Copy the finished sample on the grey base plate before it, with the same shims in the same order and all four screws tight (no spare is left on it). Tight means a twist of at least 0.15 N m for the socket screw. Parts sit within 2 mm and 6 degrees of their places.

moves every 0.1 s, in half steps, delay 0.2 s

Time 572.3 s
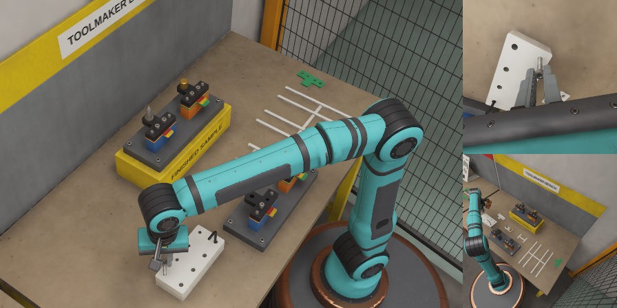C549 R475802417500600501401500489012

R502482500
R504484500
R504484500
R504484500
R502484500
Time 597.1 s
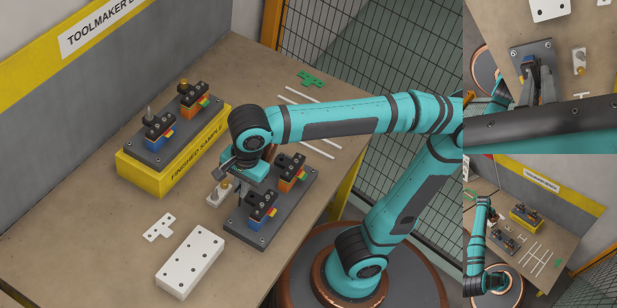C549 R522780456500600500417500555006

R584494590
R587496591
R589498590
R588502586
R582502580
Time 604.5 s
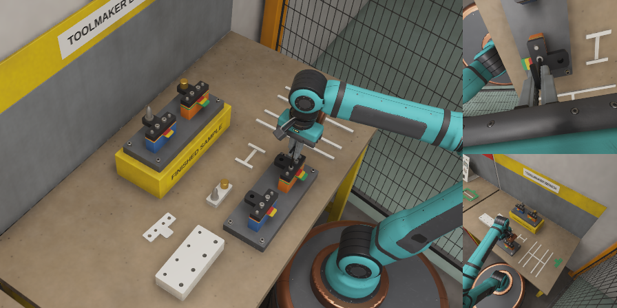C549 R558787494500600501417500555006

R499502498
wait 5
R500502500
hold
hold
R501502502
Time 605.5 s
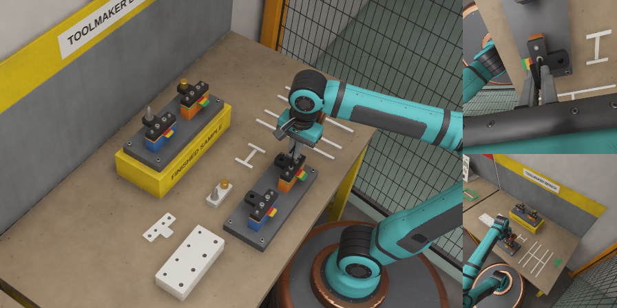C549 R557787493500600501417500555006

hold
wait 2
R500504500
hold
R500502500
hold
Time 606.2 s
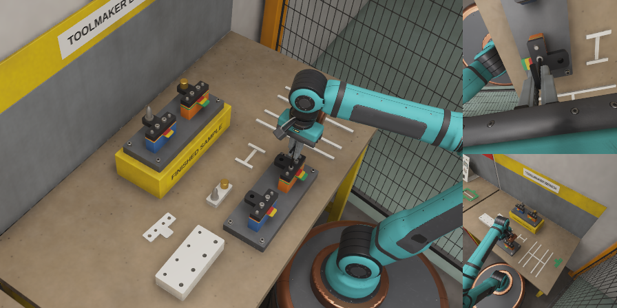C549 R558787494500600500417500555006

hold
hold
hold
hold
hold
hold
R502502499
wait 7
R500504500
hold
R500502500
hold
hold
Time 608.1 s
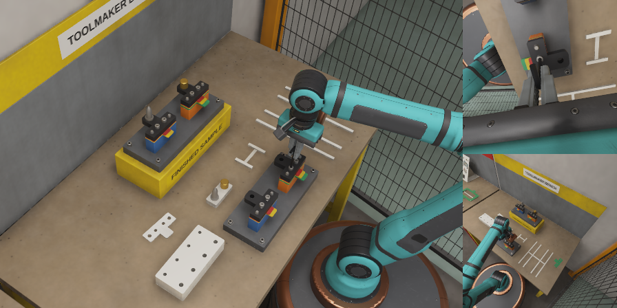C549 R558787494500600501417500555006

hold
R500498500
R500496500501500497500
R497494499502500496500
R497492499501500494500
R499494498502500496500
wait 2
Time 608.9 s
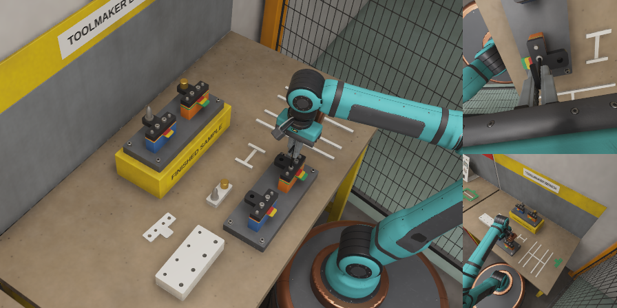C549 R557787494502600501417501556006

hold
R500498500
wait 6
R502498499
hold
R503498498
hold
hold
hold
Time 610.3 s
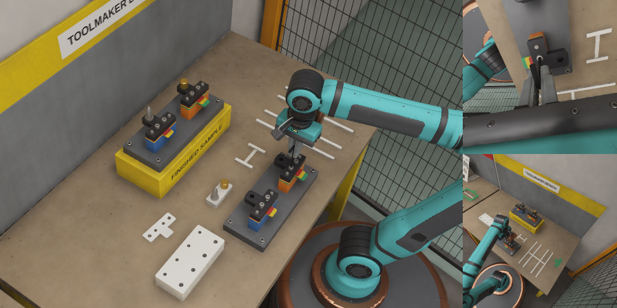C549 R557786493503600502417501556006

hold
hold
hold
hold
R500498500
hold
R501498502
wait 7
R502496499
R502492499
hold
R500492500
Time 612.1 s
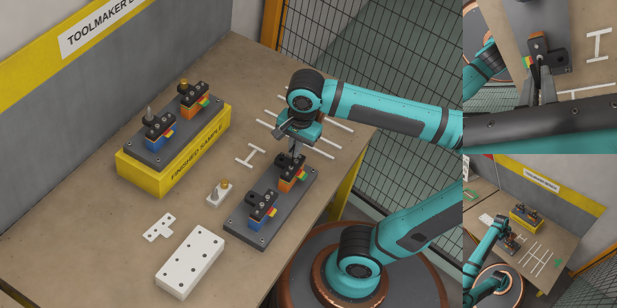C549 R557786494503600502417501556006

hold
hold
hold
R502498499500480500500
R500498500500446500500
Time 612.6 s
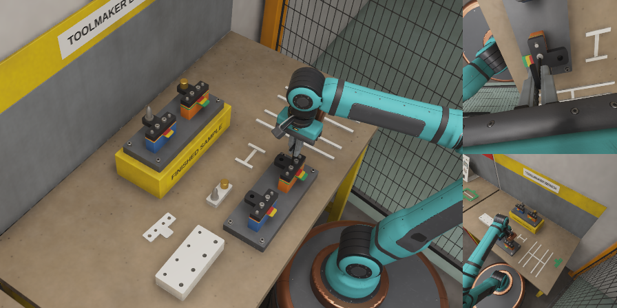C549 R557785494503600502417501556006

R500498500500416500500
R500498500500402500500
R500498500500398500500
R500498500500398500500
R500500500500398500500
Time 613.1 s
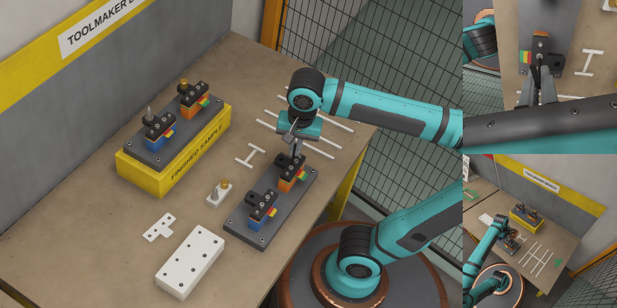C549 R557785494502600503401502516006

R500500500500398500500
R500498500500396500500
R500498500500396500500
R498498499500396500500
R500498500499396501500
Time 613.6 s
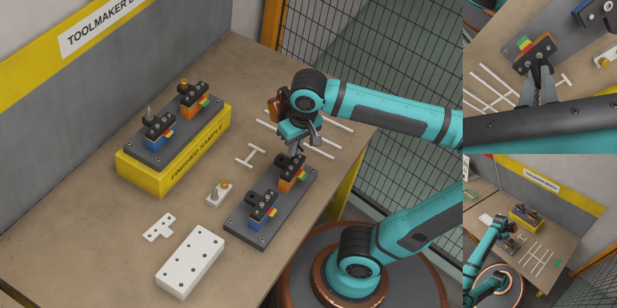C549 R557785494500600504419502441006

R500498500498396501500
R500498500500396500500
R500500500500398500500
R500500498500398500500
R500498498500396500500
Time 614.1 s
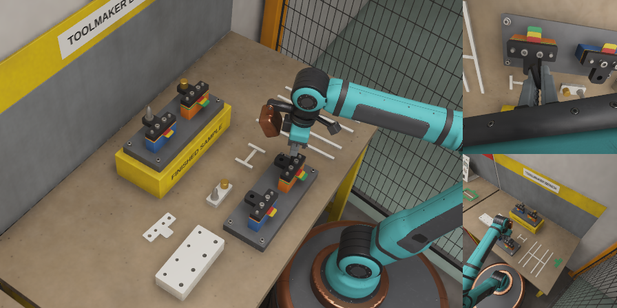C549 R557785494497600502486502401006

R500498498500396500500
R501498498500396500500
R503498499500396500500
R503498500500416500500
R503498500500450500500
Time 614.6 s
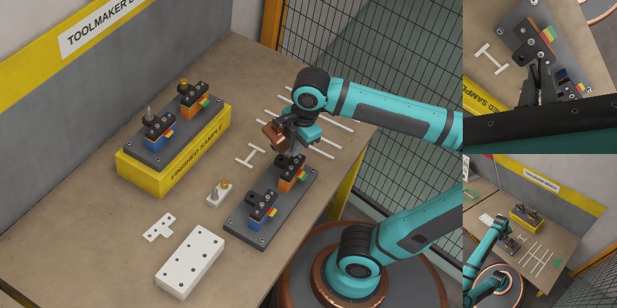C549 R557785493496600499562502421006

R500500500
hold
hold
hold
R500498500500498500500
